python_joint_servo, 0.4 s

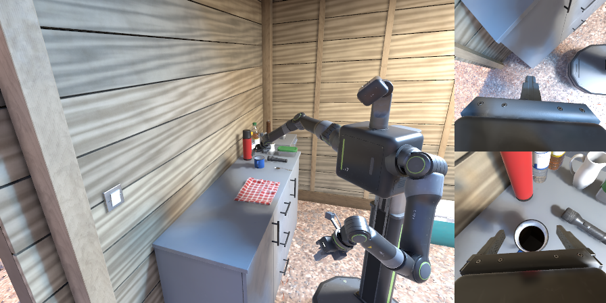R joints -44 88 59 64 -33 81, 144 -927 118, -4 -68 -74, -100 5 0, 110. L joints 20 18 115 50 -107 -66, 497 175 131, 25 -49 -83, -96 1 -29, 0. Torso joints 772. Camera 1047 769 830, -33 -88 -34, -93 37 -6
right.servo_j([-0.776, 1.534, 1.029, 1.113, -0.581, 1.421])
right.gripper.move(0.110)
left.servo_j([0.357, 0.311, 2.016, 0.869, -1.873, -1.145])
left.gripper.move(0.000)
torso.move(0.772)

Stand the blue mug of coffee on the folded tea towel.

right.servo_j([-0.583, 1.414, 0.907, 1.039, -0.627, 1.266])
left.servo_j([0.357, 0.308, 2.014, 0.866, -1.875, -1.147])
